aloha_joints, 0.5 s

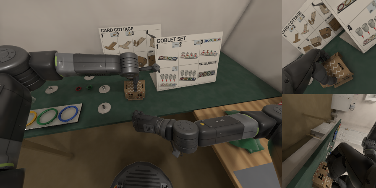R joints 81 40 -97 141 10 -49 -7, 384 26 53, 83 25 -49, -32 95 -5, 0, tips 21 44 80, 17 48 125, 6 43 74, -10 40 66, -22 39 59. L joints 110 26 -102 103 60 -78 89, 564 62 81, 1 0 -100, -99 -11 -1, 72, tips 15 -4 125, 21 -91 125, 4 -90 125, -12 -90 122, -27 -92 108. Torso joints 177. Base. Head 3 40. Camera 163 4 474, 64 4 -77, 5 -100 -1
[1.927, 0.452, -1.774, 1.789, 1.041, -1.361, 1.548, 0.75, 0.015, -0.004, 0.125, 0.021, -0.091, 0.125, 0.004, -0.090, 0.125, -0.012, -0.090, 0.122, -0.027, -0.092, 0.108, 1.409, 0.697, -1.692, 2.466, 0.170, -0.858, -0.125, 0.00, 0.021, 0.044, 0.080, 0.017, 0.048, 0.125, 0.006, 0.043, 0.074, -0.010, 0.040, 0.066, -0.022, 0.039, 0.059, 0.177, 0.000, 0.000, 0.000, 0.053, 0.699]

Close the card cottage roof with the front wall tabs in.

[1.945, 0.427, -1.785, 1.831, 1.053, -1.386, 1.605, 0.73, 0.015, -0.004, 0.125, 0.021, -0.089, 0.125, 0.004, -0.089, 0.126, -0.012, -0.090, 0.122, -0.027, -0.092, 0.108, 1.417, 0.697, -1.689, 2.471, 0.179, -0.863, -0.126, 0.00, 0.021, 0.044, 0.080, 0.017, 0.049, 0.125, 0.006, 0.044, 0.074, -0.010, 0.040, 0.066, -0.022, 0.039, 0.060, 0.175, 0.000, 0.000, 0.000, 0.053, 0.699]
